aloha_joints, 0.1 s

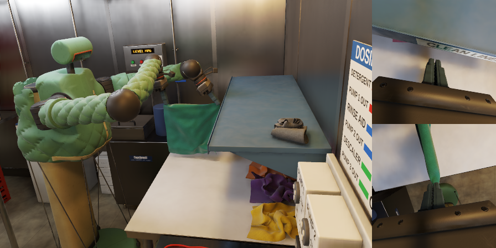R joints 101 23 -79 125 -86 99 -83, 550 69 1224, 22 1 -98, 7 -100 1, 2. L joints 96 37 -81 111 64 -92 76, 815 84 1221, 57 5 -82, 8 -100 0, 3. Torso joints 705. Base. Camera 1104 -1336 1646, -29 89 -34, 96 28 -8
[1.671, 0.645, -1.411, 1.938, 1.115, -1.611, 1.319, 0.02, 1.770, 0.409, -1.376, 2.176, -1.495, 1.728, -1.442, 0.02, 0.705, 0.000, 0.000, 0.000]

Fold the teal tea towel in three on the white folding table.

[1.670, 0.646, -1.411, 1.938, 1.114, -1.611, 1.319, 0.05, 1.770, 0.408, -1.376, 2.176, -1.494, 1.728, -1.441, 0.00, 0.705, 0.000, 0.000, 0.000]
